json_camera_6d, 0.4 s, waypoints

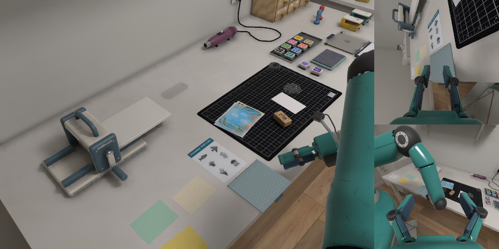R 547 -65 620, -88 -4 47, 34 -74 57, 96. L 270 100 868, -86 37 35, 49 42 76, 30. Camera 743, -2 -72 -69
{"right": {"position": [0.547, -0.065, 0.620], "rotation": [-0.323, -0.667, -0.672, 0.341, -0.744, 0.574], "gripper": 0.096}, "left": {"position": [0.270, 0.100, 0.868], "rotation": [-0.131, -0.829, 0.544, 0.489, 0.423, 0.763], "gripper": 0.030}}

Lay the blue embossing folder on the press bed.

{"right": {"position": [0.547, -0.065, 0.620], "rotation": [-0.323, -0.666, -0.672, 0.341, -0.745, 0.574], "gripper": 0.096}, "left": {"position": [0.249, 0.171, 0.802], "rotation": [-0.082, -0.711, 0.699, 0.092, 0.693, 0.715], "gripper": 0.030}}
